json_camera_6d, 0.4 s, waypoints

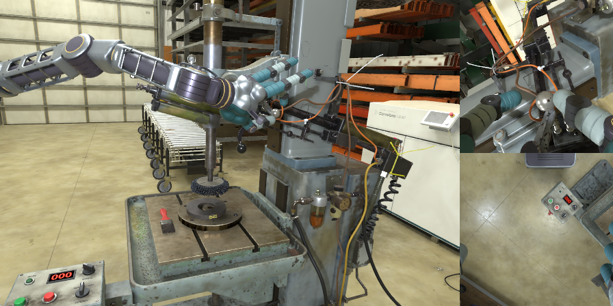R -596 -350 506, -4 96 26, 42 -22 88, 202, tips 0 -119 232, 37 116 235, 0 116 235, -37 116 235. L 154 -145 1021, 72 8 69, -49 77 42, 46, tips 0 40 233, 37 -161 209, 0 -34 235, -37 -164 207. Camera 648, 3 -96 -26
{"right": {"position": [-0.596, -0.350, 0.506], "rotation": [-0.905, -0.142, 0.400, 0.423, -0.221, 0.879], "gripper": 0.202, "thumb": [0.000, -0.119, 0.232], "index": [0.037, 0.116, 0.235], "middle": [0.000, 0.116, 0.235], "ring": [-0.037, 0.116, 0.235]}, "left": {"position": [0.154, -0.145, 1.021], "rotation": [0.493, 0.638, -0.591, -0.491, 0.765, 0.417], "gripper": 0.046, "thumb": [0.000, 0.040, 0.233], "index": [0.037, -0.161, 0.209], "middle": [0.000, -0.034, 0.235], "ring": [-0.037, -0.164, 0.207]}}

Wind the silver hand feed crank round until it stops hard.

{"right": {"position": [-0.596, -0.350, 0.507], "rotation": [-0.905, -0.143, 0.400, 0.423, -0.221, 0.879], "gripper": 0.202, "thumb": [0.000, -0.119, 0.232], "index": [0.037, 0.116, 0.235], "middle": [0.000, 0.116, 0.235], "ring": [-0.037, 0.116, 0.235]}, "left": {"position": [0.179, -0.183, 1.030], "rotation": [0.571, 0.504, -0.648, -0.348, 0.863, 0.365], "gripper": 0.033, "thumb": [0.000, 0.036, 0.232], "index": [0.037, -0.165, 0.206], "middle": [0.000, -0.034, 0.235], "ring": [-0.037, -0.164, 0.207]}}
